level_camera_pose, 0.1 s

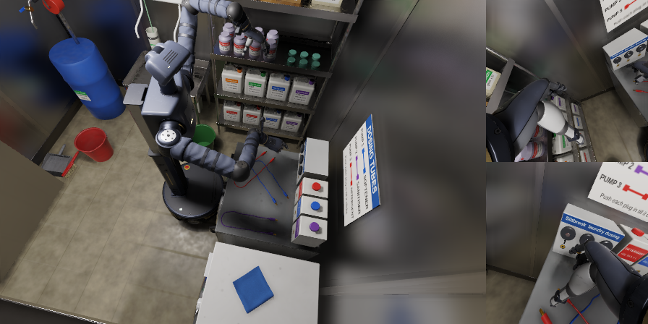R 250 1182 784, 27 93 26, 93 -18 -31, 72, tips 15 -12 123, 15 105 124, 6 43 74, -10 40 66, -21 39 60. L 90 779 1077, 0 100 0, -100 0 1, 96, tips 15 12 123, 21 -106 124, 4 -106 125, -13 -107 122, -28 -104 102. Base. Camera 1303, 3 87 49, 100 -4 0
R563795446527593526593482469072t500500500i500500500m500500500r500500500l500500500 L523695519500600500400500501096t500500500i500500500m500500500r500500500l500500500 B500500500

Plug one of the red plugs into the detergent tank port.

R561798443526592528587490452072i500500501l500501500 L522695519
